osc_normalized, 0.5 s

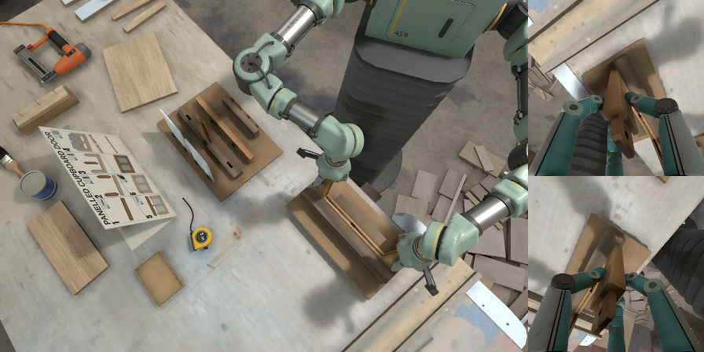R 489 -107 215, 3 0 -100, -88 48 -3, 12, tips 0 -25 147, 5 6 144, -8 6 144. L 640 148 216, 0 0 -100, 87 -50 0, 14, tips 0 22 147, 9 -8 143, -7 -8 143. Base. Camera 850 -135 1157, -30 -15 -94, -34 94 -4

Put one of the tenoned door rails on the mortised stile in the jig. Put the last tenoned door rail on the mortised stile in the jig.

[-0.001, 0.001, -0.002, 0.000, 0.000, 0.000, 0.55, 0.000, -0.125, 0.024, 0.105, 0.074, 0.020, -0.089, 0.064, 0.017, 0.001, -0.002, -0.003, 0.000, 0.000, 0.000, 0.55, 0.000, 0.116, 0.024, 0.075, -0.057, 0.016, -0.082, -0.065, 0.019, 0.000, 0.000, 0.000]
